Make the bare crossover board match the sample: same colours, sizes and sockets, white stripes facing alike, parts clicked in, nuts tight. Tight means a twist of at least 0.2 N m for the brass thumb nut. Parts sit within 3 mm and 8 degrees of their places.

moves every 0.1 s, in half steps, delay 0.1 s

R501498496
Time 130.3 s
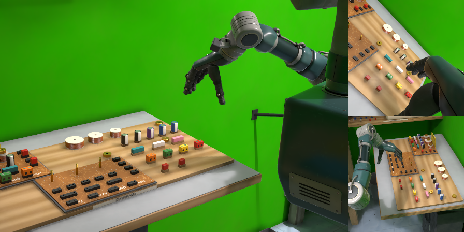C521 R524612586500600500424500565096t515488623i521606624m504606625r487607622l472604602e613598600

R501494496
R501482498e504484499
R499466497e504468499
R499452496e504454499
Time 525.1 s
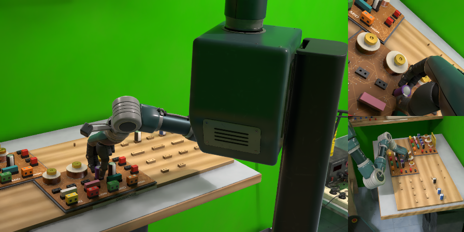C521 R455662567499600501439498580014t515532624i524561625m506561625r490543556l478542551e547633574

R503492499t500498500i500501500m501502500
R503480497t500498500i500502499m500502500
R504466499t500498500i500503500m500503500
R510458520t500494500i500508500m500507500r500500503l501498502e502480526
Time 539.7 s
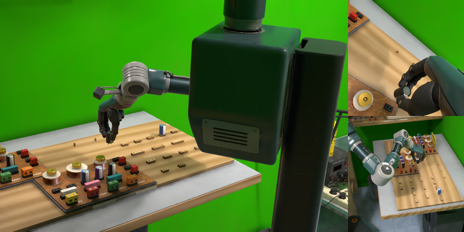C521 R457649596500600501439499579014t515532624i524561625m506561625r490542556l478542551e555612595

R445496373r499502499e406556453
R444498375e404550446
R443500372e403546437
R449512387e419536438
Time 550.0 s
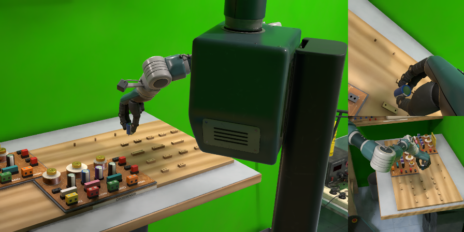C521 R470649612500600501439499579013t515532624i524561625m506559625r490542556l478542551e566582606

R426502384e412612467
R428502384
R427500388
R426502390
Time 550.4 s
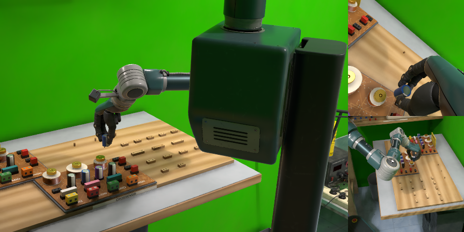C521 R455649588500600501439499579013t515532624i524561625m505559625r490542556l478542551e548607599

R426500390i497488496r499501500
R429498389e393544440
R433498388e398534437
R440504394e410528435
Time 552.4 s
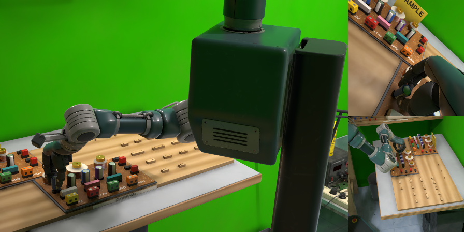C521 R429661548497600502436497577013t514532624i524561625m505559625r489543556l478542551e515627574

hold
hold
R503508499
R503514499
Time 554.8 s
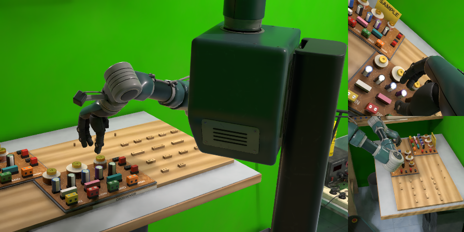C521 R455635551498600502436498577031t515524624i524570626m506570625r490539565l479539559e521615590

R562472503497502497500r500501501e525432546
R543480503e522454528
R523490501499500496500e514476515
hold
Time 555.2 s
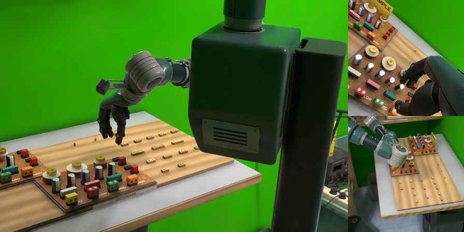C521 R466630553499600500437499578031t515524624i524570626m506570625r490540566l479539560e526600600

hold
R499500497500500500500
R501498498
hold
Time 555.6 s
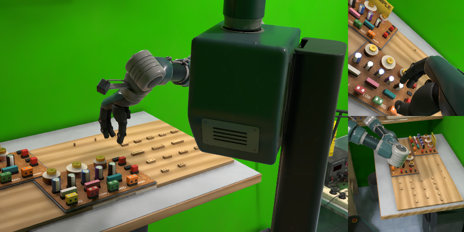C521 R466630553500600500437500577031t515524624i524570626m506570625r490540566l479539560e526599601

hold
hold
hold
hold
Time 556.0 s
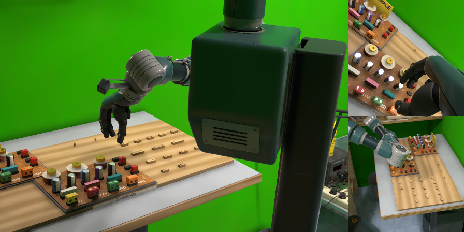C521 R466630553500600500437500577031t515524624i524570626m506570625r490540566l479539560e526599601

hold
hold
hold
hold
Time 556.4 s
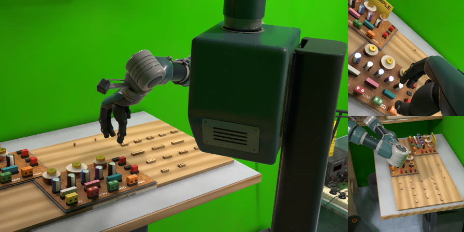C521 R466630553500600500437500577031t515524624i524570626m506570625r490540566l479539560e526599601

done
